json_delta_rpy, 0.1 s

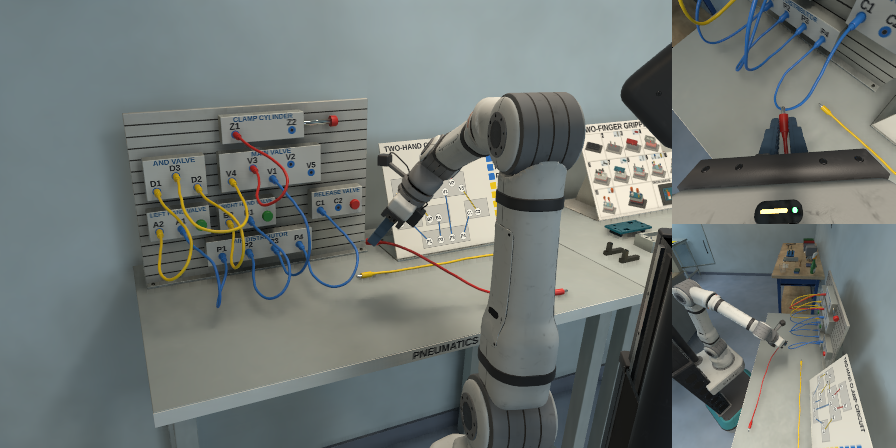R 320 -373 155, 57 -6 -82, -11 -99 0, 13. Base. Camera 149 679 606, 22 -90 -37, -97 -24 0

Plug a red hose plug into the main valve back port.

{"arm": {"position": {"x": 19.9, "y": -7.0, "z": 17.5}, "rotation": {"roll": -0.1, "pitch": -0.2, "yaw": -6.0}, "grip": 0.00}}
